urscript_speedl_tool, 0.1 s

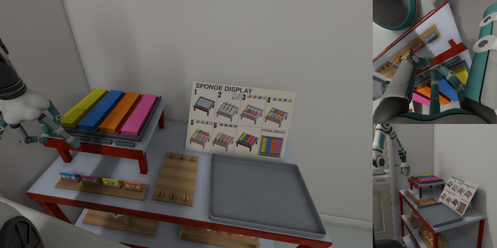R -387 369 392, 1 99 14, 7 -14 99, 18, tips 0 -18 145, 112 -36 130, 11 15 146, -9 13 146, -112 -36 130. Base. Camera 596, 3 62 78, 100 -5 0

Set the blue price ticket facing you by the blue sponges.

speedl(in_tool([0.001, -0.037, 0.028, -0.02, 0.01, 0.12]), a=5)
rq_move(229)
set_thumb([0.000, 0.041, -0.021])
set_index([-0.026, 0.015, 0.036])
set_middle([-0.017, -0.018, -0.020])
set_ring([0.018, -0.022, -0.016])
set_little([0.035, 0.003, 0.027])
set_base([0.000, 0.000, 0.00])
